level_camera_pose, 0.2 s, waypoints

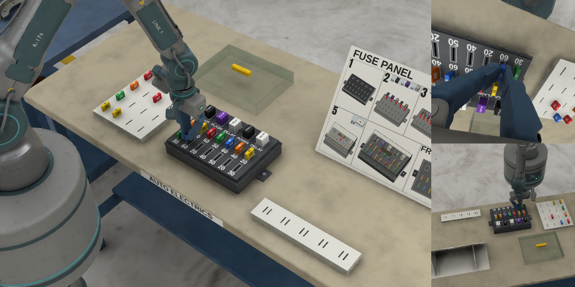R -168 1140 1210, -2 100 1, -76 -3 65, 8. Base. Camera 1221, -6 70 71, 100 8 0
R458785553498600501424497565008 B500500500

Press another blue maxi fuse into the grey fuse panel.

R458787552496600502424496565000 B501499500
